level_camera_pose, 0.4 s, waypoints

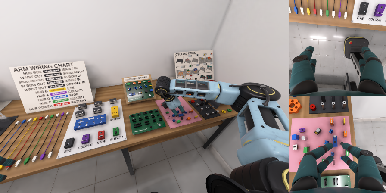R 194 423 387, 51 85 12, 23 0 -97, 22, tips 19 -19 131, 19 19 131, -19 19 131, -19 -19 131. L -435 311 51, 0 100 0, 94 0 35, 112, tips 19 66 131, 19 -66 131, -19 -66 131, -19 66 131. Base. Camera 1302, 0 63 77, 100 0 0
R549606347551585512523500403022t500500500i500500500m500500500r500500500 L391578263500600500594500535112t500500500i500500500m500500500r500500500 B500500500

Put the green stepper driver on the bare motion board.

R539610358570570514519501402022t500499500m500500501
